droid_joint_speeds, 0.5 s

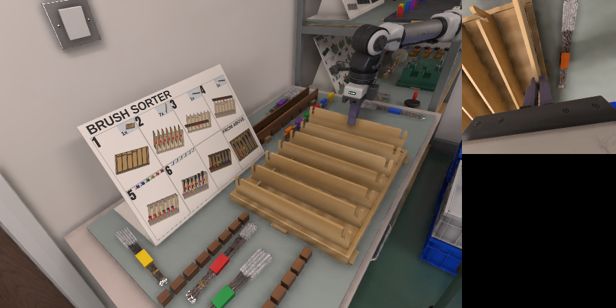R joints 85 94 -83 143 -83 90 -122, 531 -65 898, 3 0 -100, 1 -100 0, 5. Torso joints 598. Base. Camera 312 673 1308, 58 -57 -58, -75 -65 -10

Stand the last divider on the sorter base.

[0.01, -0.01, -0.02, 0.02, -0.02, -0.01, 0.01, 1.00, 0.000, 0.000, 0.000, 0.000]
